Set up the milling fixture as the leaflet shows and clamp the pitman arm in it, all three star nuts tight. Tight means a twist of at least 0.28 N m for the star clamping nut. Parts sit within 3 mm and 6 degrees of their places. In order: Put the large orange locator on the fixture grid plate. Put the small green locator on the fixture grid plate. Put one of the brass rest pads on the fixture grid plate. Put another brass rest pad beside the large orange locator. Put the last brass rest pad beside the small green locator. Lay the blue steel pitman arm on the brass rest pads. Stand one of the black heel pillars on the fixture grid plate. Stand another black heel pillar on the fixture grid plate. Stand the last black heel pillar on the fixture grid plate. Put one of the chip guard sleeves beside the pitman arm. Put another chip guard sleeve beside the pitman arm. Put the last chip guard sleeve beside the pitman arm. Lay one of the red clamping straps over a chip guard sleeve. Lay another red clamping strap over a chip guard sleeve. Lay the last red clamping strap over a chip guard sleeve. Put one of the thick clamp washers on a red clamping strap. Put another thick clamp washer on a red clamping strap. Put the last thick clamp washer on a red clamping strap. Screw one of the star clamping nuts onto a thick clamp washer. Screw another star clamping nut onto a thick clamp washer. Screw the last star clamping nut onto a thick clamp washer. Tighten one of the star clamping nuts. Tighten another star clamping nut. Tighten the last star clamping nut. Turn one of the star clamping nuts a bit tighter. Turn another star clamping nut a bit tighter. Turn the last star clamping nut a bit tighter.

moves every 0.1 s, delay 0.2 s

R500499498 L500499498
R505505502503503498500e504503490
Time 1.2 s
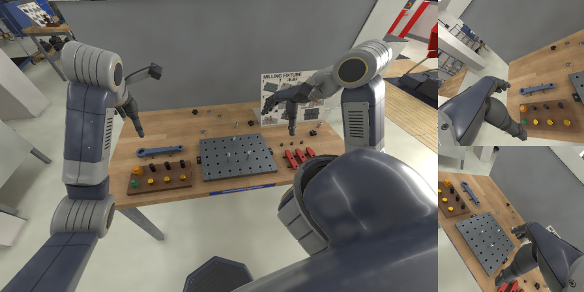C548 R547582350500600500446500584096t515488623i521606624m504606625r487607622l472604602e598593303 L437581345500600500554500416096t515512623i521394624m504394625r487393622l472396602e431589278 E468548

R513515508508508496500e509507473
R518521511511512495500e511511463
R520522511512513496500e502519465
R520522512513512496500
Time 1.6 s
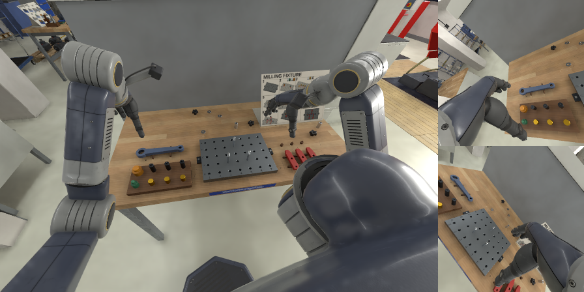C548 R552587353505599509455494589096t515488623i521606624m504606625r487607622l472604602e601596293 L437581345500600500554500416096t515512623i521394624m504394625r487393622l472396602e431589278 E468548

R519521513513512496500 L499500499
R519521513513512497500
R519522513513512497500
R520522513513512498500
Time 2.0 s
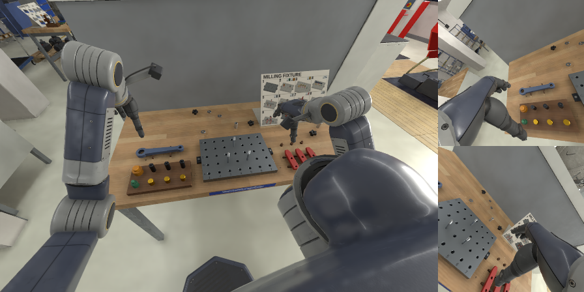C548 R561597361513596526472479593096t515488623i521606624m504606625r487607622l472604602e596609280 L437581346500600500554500416096t515512623i521394624m504394625r487393622l472396602e431589278 E468548

R522521513514512498500
R522522514514511498500e450536475
R520523513514511499500
R519523513514511500500
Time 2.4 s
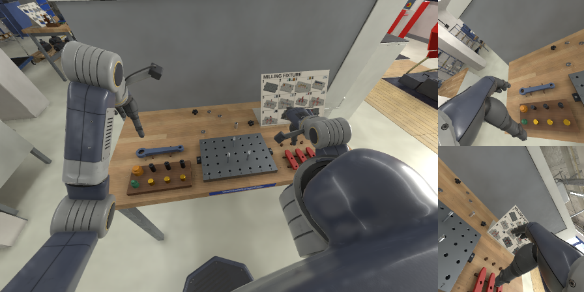C548 R571607368521588541487460591096t515488623i521606624m504606625r487607622l472604602e579624268 L437581346500600500554500416096t515512623i521394624m504394625r487393622l472396602e431589278 E468548

R520522513515510500500
R520522513515510500500
R519522513515510500500
R519522514516509501500e426503519
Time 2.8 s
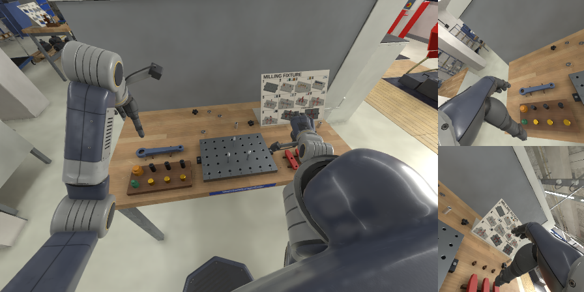C548 R580617375528578556501442581096t515488623i521606624m504606625r487607622l472604602e551633262 L437581346500600500554500416096t515512623i521394624m504394625r487393622l472396602e431589278 E468548

R520521513516509502500e452498516
R519523511515508502500
R519520511514508502500
R517513512513507501500
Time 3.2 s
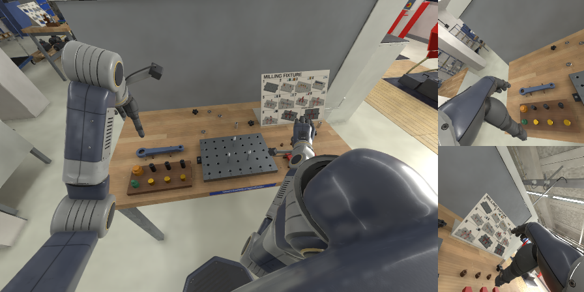C548 R589626382534565568513425565096t515488623i521606624m504606625r487607622l472604602e531634266 L437581346500600500554500416096t515512623i521394624m504394625r487393622l472396602e431589278 E468548

R512505510511504500500
R508509503506503501500e536499487
R506514499503503502500e537496485
R507515499503503502500e542494487
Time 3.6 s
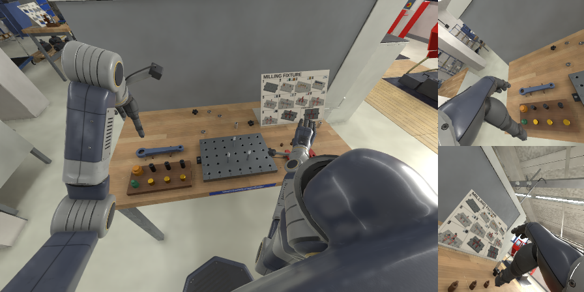C548 R594630387538554575518416552096t515488623i521606624m504606625r487607622l472604602e543634263 L437581346500600500554500416096t515512623i521394624m504394625r487393622l472396602e431589278 E468548

R507510501504502501500
R505506503505501501500
R501503501
R494498497498498499500
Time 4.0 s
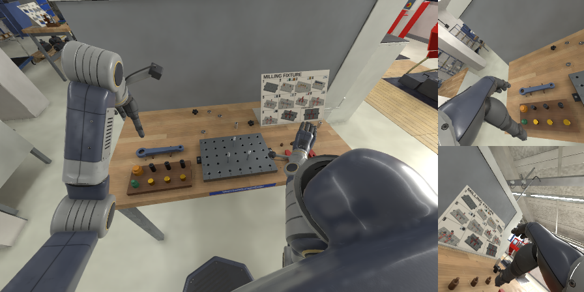C548 R597635388540551576522414546096t515488623i521606624m504606625r487607622l472604602e559631260 L437581346500600500554500416096t515512623i521394624m504394625r487393622l472396602e431589278 E468549

R489494494495497499500
R487495492494496499500
R486496492494496499500
R489494494495496498500
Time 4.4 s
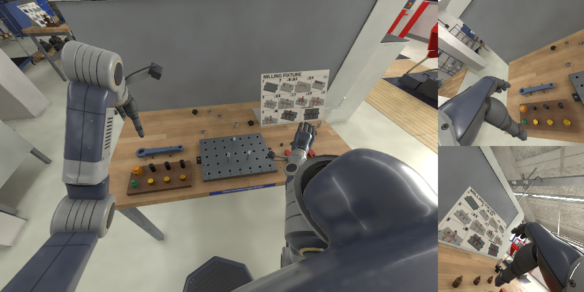C548 R594635387537555575520417552096t515488623i521606624m504606625r487607622l472604602e552633259 L437581346500600500554500416096t515512623i521394624m504394625r487393622l472396602e431589278 E468548

R491493497497496499500
R493496497497497499500
R495496497497498500500
R496496497497499500500
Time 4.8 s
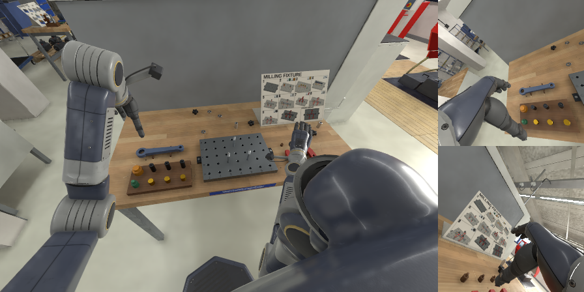C548 R589633385534558574514419557096t515488623i521606624m504606625r487607622l472604602e541634261 L437581346500600500554500416096t515512623i521394624m504394625r487393622l472396602e431589278 E468548

R495496497497499500500
R494497497497498499500
R494498497498498499500
R494497497498498500500
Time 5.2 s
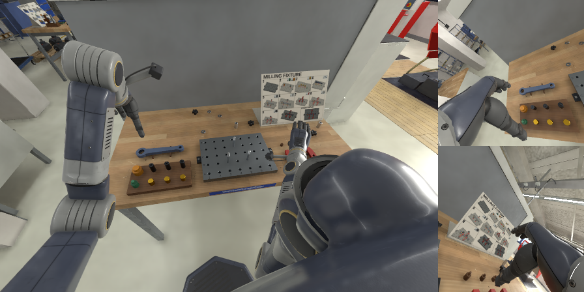C548 R587632385533562571512422561096t515488623i521606624m504606625r487607622l472604602e540634261 L437581346500600500554500416096t515512623i521394624m504394625r487393622l472396602e431589278 E468548

R494497496497498500500
R492497495496497499500
R482494493492493498500
R474490490488489498500
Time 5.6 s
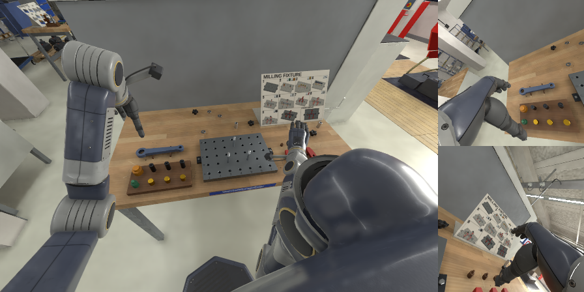C548 R584631383531565570509425565096t515488623i521606624m504606625r487607622l472604602e540634259 L437581346500600500554500416096t515512623i521394624m504394625r487393622l472396602e431589278 E468548

R470488488487487498500
R468489488488487498500
R469489489489486499500
R471490489489486500500
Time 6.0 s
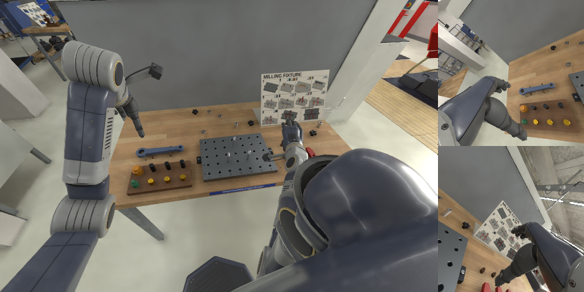C548 R572628379522576562494438578096t515488623i521606624m504606625r487607622l472604602e540634259 L437581346500600500554500416096t515512623i521394624m504394625r487393622l472396602e431589278 E468548

R472489488489485500500
R471489488489485500500
R471490488489485500500e493500525
R471490488490485501500e496499526
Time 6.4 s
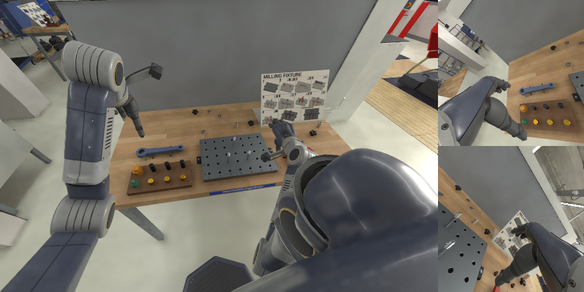C548 R559624374510585552476452584096t515488623i521606624m504606625r487607622l472604602e537634266 L437581346500600500554500416096t515512623i521394624m504394625r487393622l472396602e431589278 E468548

R472490487491485502500
R470490487491484502500
R471489488491483502500
R471488489492483503500
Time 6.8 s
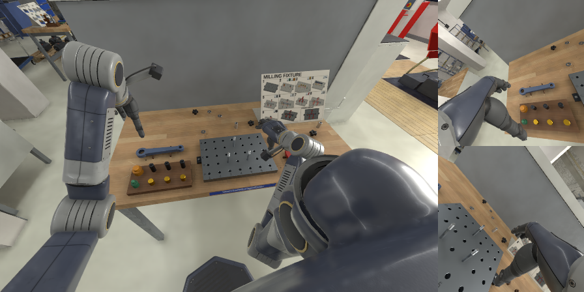C548 R545620368498592540457463582096t515488623i521606624m504606625r487607622l472604602e535634277 L437581346500600500554500416096t515512623i521394624m504394625r487393622l472396602e431589278 E468548

R471489490493484504500
R472490489493484504500
R472491488493483505500
R475492489495485504500
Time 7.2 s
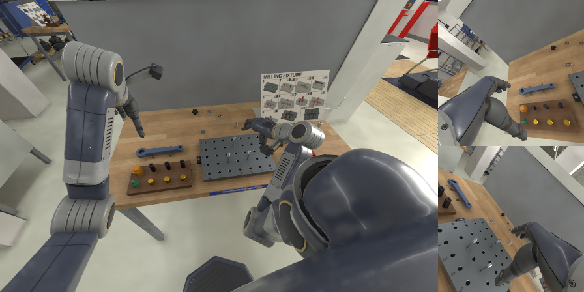C548 R532616363486595528439470573096t515488623i521606624m504606625r487607622l472604602e534632288 L437581346500600500554500416096t515512623i521394624m504394625r487393622l472396602e431589278 E468548

R486495493497492503500
hold
hold
hold
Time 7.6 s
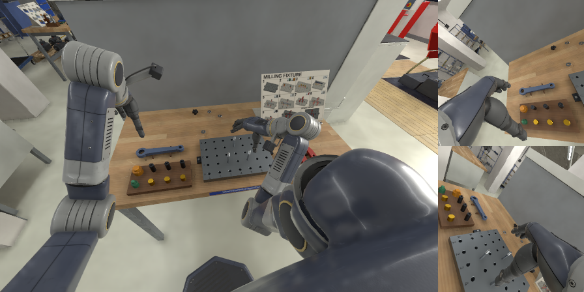C548 R526614360478596520430471565096t515488623i521606624m504606625r487607622l472604602e533630293 L437581345500600500554500416096t515512623i521394624m504394625r487393622l472396602e431589278 E468548

hold
R499499498
hold
hold
hold
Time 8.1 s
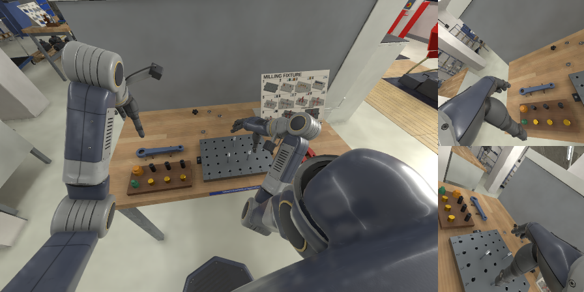C548 R525614360478595520430470565096t515488623i521606624m504606625r487607622l472604602e533630292 L437581345500600500554500416096t515512623i521394624m504394625r487393622l472396602e431589278 E468548

B501499498
B505492491
B512481479
R502501502500500500500 B518470465
B524461454
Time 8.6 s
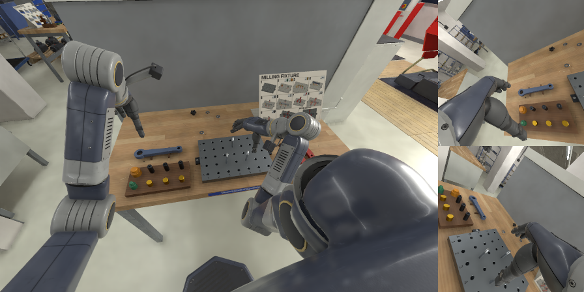C548 R526613361479595521430470565096t515488623i521606624m504606625r487607622l472604602e534631295 L437580346500600501554500416096t515512623i521394624m504394625r487393622l472396602e433589281 E468549

B528453446
B530448441
B531447439
B530449440
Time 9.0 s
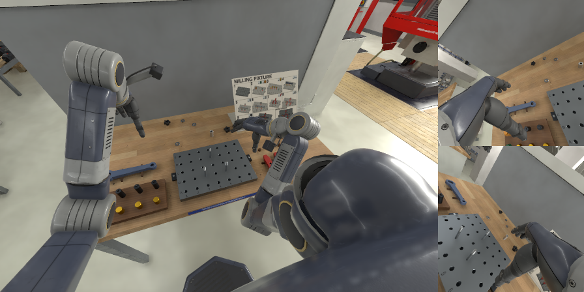C548 R526614360479596520430471565096t515488623i521606624m504606625r487607622l472604602e533630292 L437581346500600500554500416096t515512623i521394624m504394625r487393622l472396602e432589278 E468548

B527453445
B524459453
B519469464
B512480476
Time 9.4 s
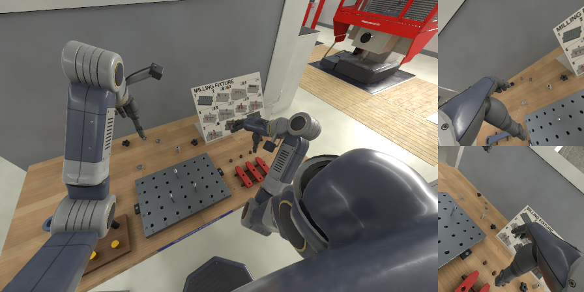C548 R525614359478595520430470565096t515488623i521606624m504606625r487607622l472604602e532630291 L437581345500600499554500416096t515512623i521394624m504394625r487393622l472396602e431589277 E468548

B505491490
hold
hold
hold
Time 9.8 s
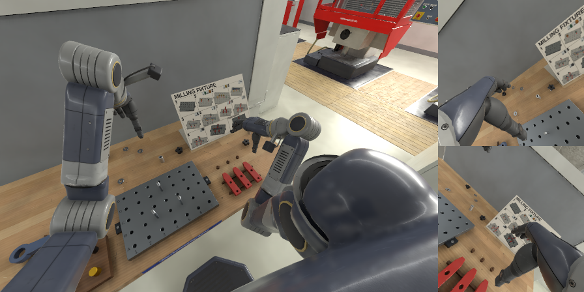C548 R525614359478595520430470565096t515488623i521606624m504606625r487607622l472604602e532631291 L436581344500600500554500416096t515512623i521394624m504394625r487393622l472396602e430589277 E468548

hold
hold
hold
hold
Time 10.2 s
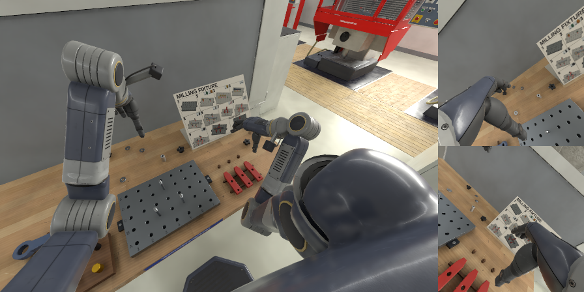C548 R525614360478596520430470565096t515488623i521606624m504606625r487607622l472604602e533630292 L437581346500600500554500416096t515512623i521394624m504394625r487393622l472396602e431589278 E468549

hold
hold
E501500
E517499
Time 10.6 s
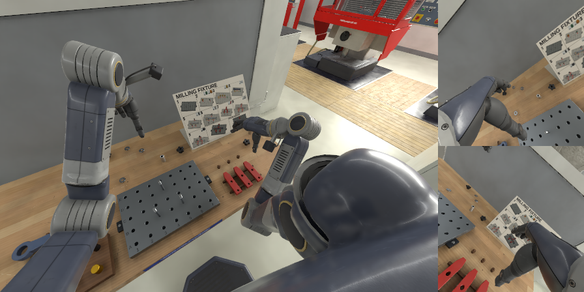C548 R525614360478595520430470565096t515488623i521606624m504606625r487607622l472604602e533631293 L437581345500600500554500416096t515512623i521394624m504394625r487393622l472396602e431589278 E468549

E545496
E577493
E599491
E601492
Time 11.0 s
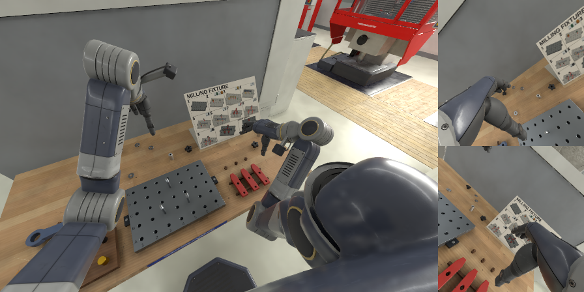C547 R545614355482596523441470575096t515488623i521606624m504606625r487607622l472604602e542631287 L455581354500600500540500409096t515512623i521394624m504394625r487393622l472396602e439589288 E477548

E582493
hold
hold
hold
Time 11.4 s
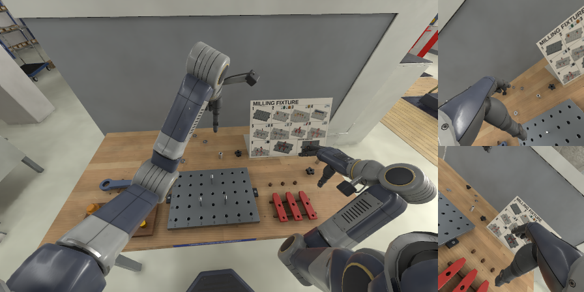C545 R587615330492596528473470592096t515488623i521606624m504606625r487607622l472604602e560631268 L504582362500600500504500400096t515512623i521394624m504394625r487393622l472396602e465590307 E498546

hold
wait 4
Lr500504501
Li501500500m501500500r500524499l501512505
Li502500500m502500500r501558481l504543504
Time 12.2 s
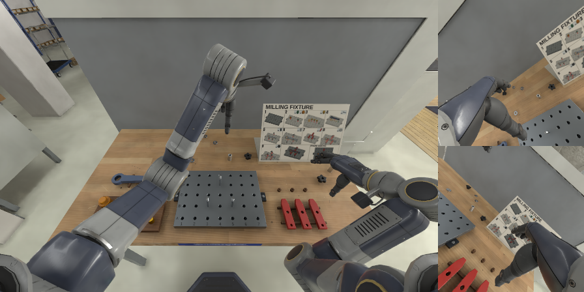C545 R590615328492596529475470592096t515488623i521606624m504606625r487607622l472604602e560631267 L507582362500600500502500400096t515512623i521394624m504394625r487394622l472396602e466590308 E500546

Li502500500r502559455l507563480
Lr503537450l506550456
Lr502511468l502522458
Ll500502477
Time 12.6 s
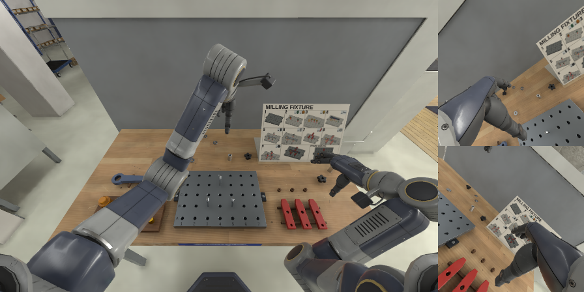C545 R590615328492596529475470592096t515488623i521606624m504606625r487607622l472604602e560631267 L507582362500600500502500400096t515512623i523394624m506394625r489459581l478460585e467590308 E500546

Ll500499492
L494500497t500495501i501509501m500506500r500499495l501499496
L480501492500502500500t500488501i501515501m500512500
L465506488500504500500t500488501i500514500m500512500
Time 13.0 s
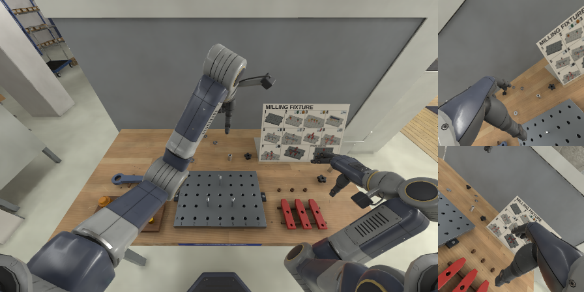C545 R590615328492596529475470592096t515488623i521606624m504606625r487607622l472604602e560631267 L506582362500600500502500400096t515511623i523397625m506395625r490461569l478462561e466590308 E500546

L456515487500506500500t500487500i500511500m500512500
L453522486500506500500t500489500i500505500m500511500
R499499499 L452524485500506500500t500494500i500504500m500505500
L452523485500506500500t500499500i500501500m500501500
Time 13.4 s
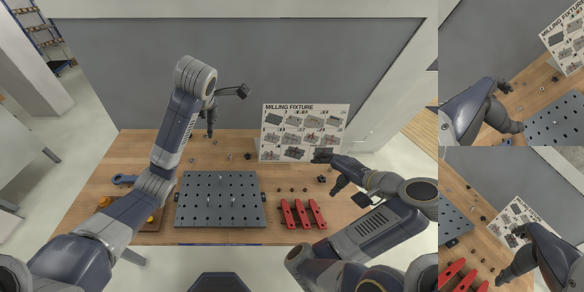C545 R590615328492596529475470592096t515488623i521606624m504606625r487607622l472604602e561631267 L489588357500600500494500400068t515495624i524413625m506411625r490460566l479461560e455601304 E500546

L452522484499506500500t500491500i500505500m500503500r500500499l500500499
L453522484499505500500t500499500i500501500m500501500r499500500l500499500
L454523484500505500500t500491500i500505500m500505500r500500499l500500499
L454524484500506500500t500503500i500499500m500501500r500500501l500500501
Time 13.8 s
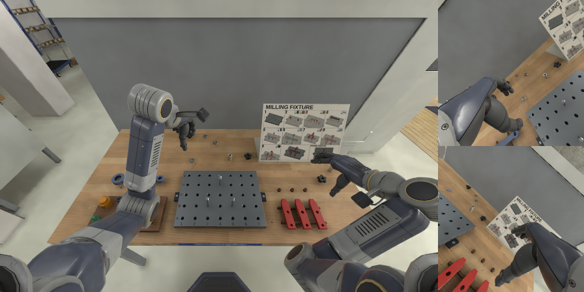C545 R590615328492596529475470592096t515488623i521606624m504606625r487607622l472604602e561631267 L469598350500600500485500401057t515488624i524417625m506415625r490460565l479461559e443614294 E500546

L453525484500506500500
L453524483499506500500
L452523482499506500500
L451522482500505501500i500499500
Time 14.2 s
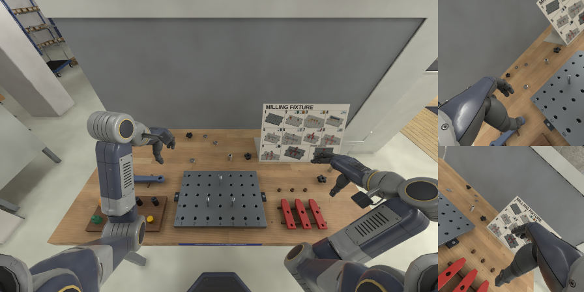C545 R590615328492596529475470592096t515488623i521606624m504606625r487607622l472604602e561631267 L449609343501600500477500403059t515490624i524416625m506416625r490460566l479461560e435623280 E500546

L450523483500505501500
L451524484500506500500
L451524485500506500500
L452524486500506500500
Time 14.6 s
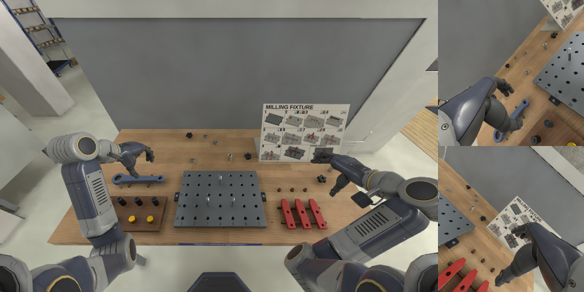C545 R590615328492595529475470592096t515488623i521606624m504606625r487607622l472604602e561631267 L427619336500600500468500405060t515491624i524416625m506416625r490460566l479461560e432628268 E500546

L452525486500506500500
L451525485500506501500e487500490
L451524485500505501500
L453523485500505501500
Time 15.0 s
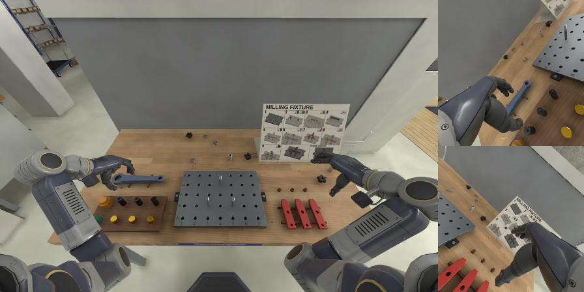C545 R590615328492596529475470592096t515488623i521606624m504606625r487607622l472604602e561631267 L406630329501600500460500408060t515491624i524416625m506416625r490460566l479461560e428629263 E500546

L457522485500505500500
L464522486500505500500
L475522491500504501500
L485520495
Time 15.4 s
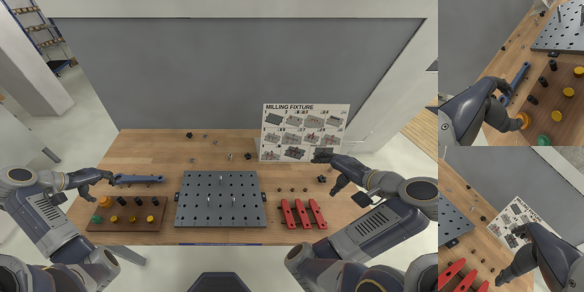C545 R590615328492596529475470592096t515488623i521606624m504606625r487607622l472604602e561631267 L387641323501600500453500412060t515491624i524416625m506416625r490460566l479461560e422627261 E500546

L494511498500501501500
hold
hold
hold
